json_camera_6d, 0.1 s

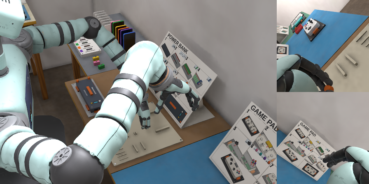R 98 43 860, -2 77 64, 97 -13 20, 81, tips 13 -10 103, 18 89 104, 3 89 105. L 22 145 1400, -2 77 63, -44 -58 69, 6, tips 13 -29 104, 20 -47 105, 5 -47 105. Base. Camera 1064, 2 -77 -63
{"right": {"position": [0.098, 0.043, 0.860], "rotation": [-0.239, -0.621, 0.746, 0.971, -0.135, 0.198], "gripper": 0.081, "thumb": [0.013, -0.010, 0.103], "index": [0.018, 0.089, 0.104], "middle": [0.003, 0.089, 0.105]}, "left": {"position": [0.022, 0.145, 1.400], "rotation": [-0.898, 0.268, -0.348, -0.439, -0.575, 0.690], "gripper": 0.006, "thumb": [0.013, -0.029, 0.104], "index": [0.020, -0.047, 0.105], "middle": [0.005, -0.047, 0.105]}, "base": [0.000, 0.000, 0.000]}

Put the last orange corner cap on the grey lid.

{"right": {"position": [0.098, 0.042, 0.861], "rotation": [-0.238, -0.620, 0.748, 0.971, -0.135, 0.197], "gripper": 0.081, "thumb": [0.013, -0.010, 0.103], "index": [0.018, 0.089, 0.104], "middle": [0.003, 0.089, 0.105]}, "left": {"position": [-0.022, 0.123, 1.418], "rotation": [-0.900, 0.261, -0.350, -0.436, -0.576, 0.691], "gripper": 0.000, "thumb": [0.014, -0.036, 0.102], "index": [0.019, -0.042, 0.103], "middle": [0.005, -0.044, 0.103]}, "base": [0.000, 0.000, 0.000]}
